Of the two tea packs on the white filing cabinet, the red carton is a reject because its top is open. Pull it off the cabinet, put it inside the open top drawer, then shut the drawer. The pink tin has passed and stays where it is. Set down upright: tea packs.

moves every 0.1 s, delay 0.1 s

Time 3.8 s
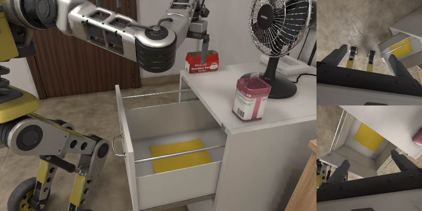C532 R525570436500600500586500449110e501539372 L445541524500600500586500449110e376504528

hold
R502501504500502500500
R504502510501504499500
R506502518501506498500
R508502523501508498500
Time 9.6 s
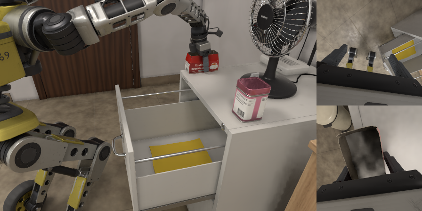C532 R551601493520598505525500403073e504520434 L445557524500600500586500449110e376521528

hold
R500500500500500500496
hold
R500500500500500500496
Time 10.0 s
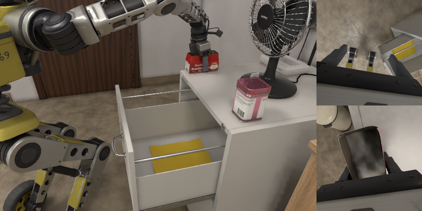C532 R551601493520598505525500403065e504520434 L445557524500600500586500449110e376521528

hold
R500500500500500500496
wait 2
R500498500 L500498500
R500491500e500491500 L500491500e500491500
R500482500e500482500 L500483500e500482500
R500475500e500477500 L500476500e500477500
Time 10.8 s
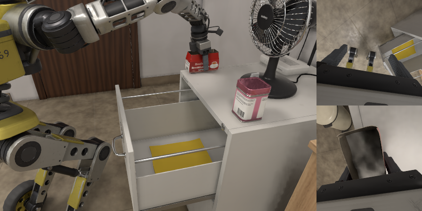C532 R551599493519598505525500403065e504519434 L445554524500600500586500449110e376519528

R500473500e500476499 L500475500e500477499
R500475500e500477499 L500476500e500478499
R500478500e500479500 L500479500e500479500
R500485500e500482502 L500485500e499482501
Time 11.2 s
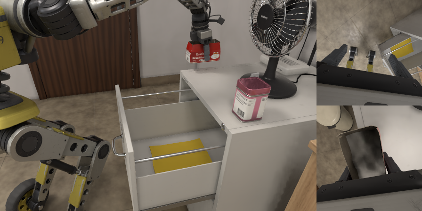C532 R551588493520598505525500403065e504509434 L445543524500600500586500449110e376509528

R500493500e500490502 L500493500e499490502
hold
hold
hold
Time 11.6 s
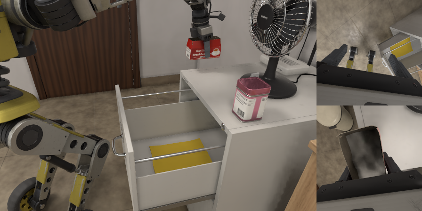C532 R551585493519598505525500403065e504504434 L445541524500600500586500449110e376504528

hold
R497499495
R494499489
R492498485
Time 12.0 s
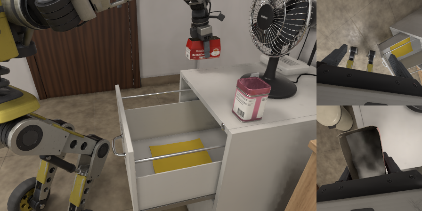C532 R550585492520598505526500403065e504504433 L445541524500600500586500449110e376504528

R491498483
R491498480
R489499477
R487498475
